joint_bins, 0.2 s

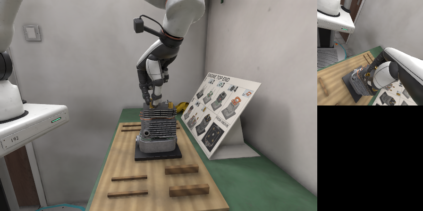R joints -2 32 84 -118 -108 77, 565 109 1008, 2 1 -100, -68 73 -1, 5, tips 21 47 176, 23 85 178, 10 63 90, -14 59 80, -31 59 72. Torso joints 549. Base. Camera 686 -410 1144, -18 94 -28, 98 18 -1

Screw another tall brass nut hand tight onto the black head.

114 142 106 120 87 104 12 128 128 128 127 129 129 128 127 133 128 127 131 127 128 129 128 128 128 128
